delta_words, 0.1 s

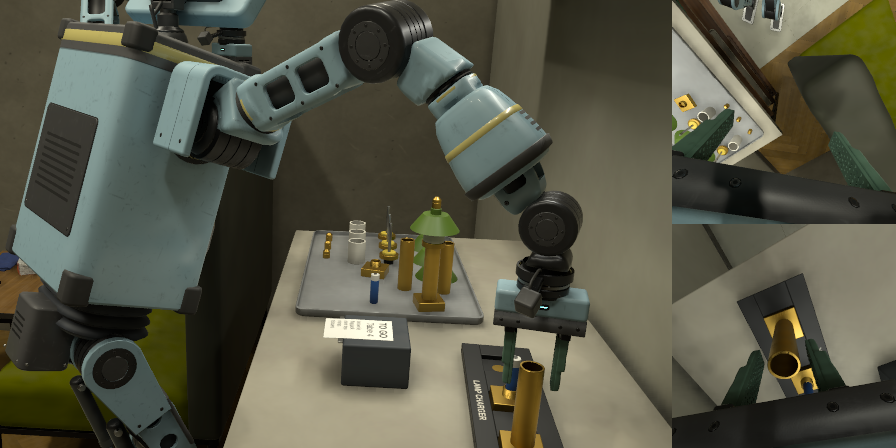R 272 429 797, 0 100 -1, -96 0 26, 49. L -246 170 1667, 0 100 0, -64 0 77, 110. Base. Camera 1382, 1 28 96, 100 -4 0

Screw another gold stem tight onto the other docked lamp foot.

R left 1 up 13 ccw 8 L right 0 B500500500
